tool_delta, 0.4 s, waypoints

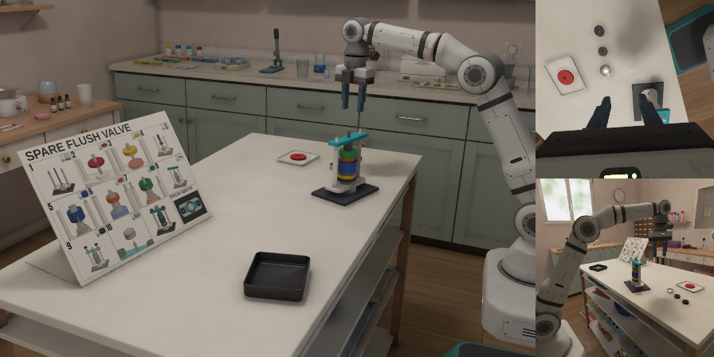R 259 374 1602, 0 100 0, 71 0 -70, 46. Base. Camera 597, 0 35 93, 100 0 0

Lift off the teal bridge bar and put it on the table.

R404554489500500500500 B500500500
